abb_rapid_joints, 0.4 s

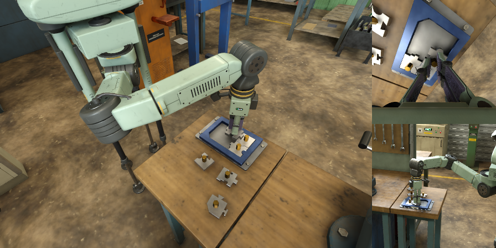R joints 31 102 -76 104 -74 100 -143, 661 183 50, 0 0 -100, -63 78 0, 12. Torso joints 581. Base. Camera 924 -182 523, -58 38 -72, 60 80 -7
MoveAbsJ [31.2,102.3,-76.2,104.4,-74.4,99.9,-142.8], vmax, fine, tool0;
g_MoveTo 12.1;
Set_torso [581.1];
Set_base [0.0,0.0,0.0];

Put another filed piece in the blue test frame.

MoveAbsJ [31.2,101.9,-76.6,104.7,-74.8,99.6,-142.7], vmax, fine, tool0;
g_MoveTo 6.5;
Set_base [0.1,0.0,0.0];
